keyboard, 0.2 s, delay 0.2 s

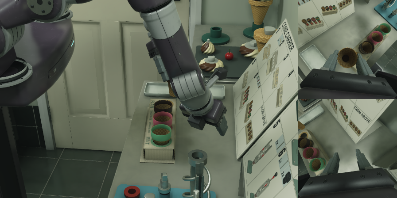R 143 633 930, 32 82 47, 82 0 -57, 52. L 62 646 1240, 32 81 -49, -85 2 -53, 55. Base. Camera 777, -1 51 86, 100 3 0

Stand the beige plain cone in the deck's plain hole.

L> a11 f1 s10 e5 x2
